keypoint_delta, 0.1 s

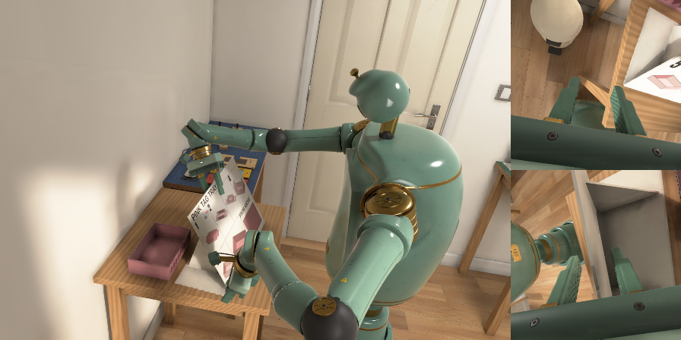R -74 670 1095, 38 82 -44, -84 50 20, 39. L -4 768 769, -30 92 24, 15 -21 97, 40. Base. Camera 910, 4 46 89, 100 -9 0

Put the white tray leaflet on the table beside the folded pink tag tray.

R499501502518486493483508500 L500500500 B500500500
